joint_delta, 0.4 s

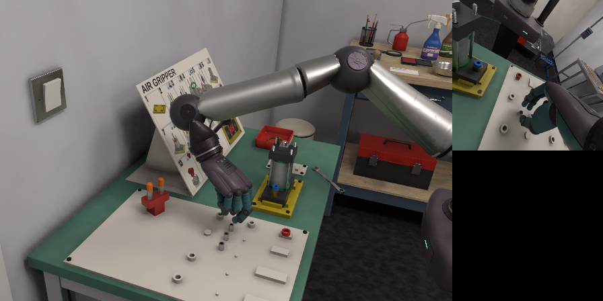R joints 7 64 45 54 -16 102 -137, 556 144 45, 0 0 -100, -97 25 0, 16, tips 15 31 124, 24 62 125, 7 63 125, -10 40 66, -22 39 59. Torso joints 634. Base. Camera 344 881 588, 27 -85 -46, -94 -33 6

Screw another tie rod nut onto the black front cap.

R493521493506485482481499t500500500i500499500m500500500r500500500l500500500
